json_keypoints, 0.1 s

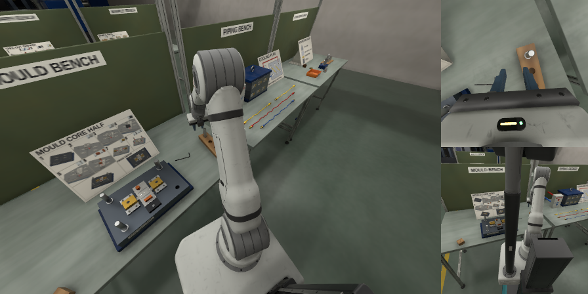R 653 -100 160, 35 -4 -94, -9 -100 1, 36. Base. Head -29 47. Camera -6 112 714, 60 -33 -73, -48 -88 0
{"arm": {"points": [611.1, -95.0, 272.2, 655.4, -71.6, 159.6, 650.3, -127.6, 160.0]}, "base": [0.0, 0.0, 0.000], "head": [-0.501, 0.818]}

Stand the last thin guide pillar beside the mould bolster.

{"arm": {"points": [639.6, -133.4, 256.9, 678.5, -110.5, 142.2, 670.5, -166.2, 142.2]}, "base": [0.0, 0.0, -0.001], "head": [-0.500, 0.820]}
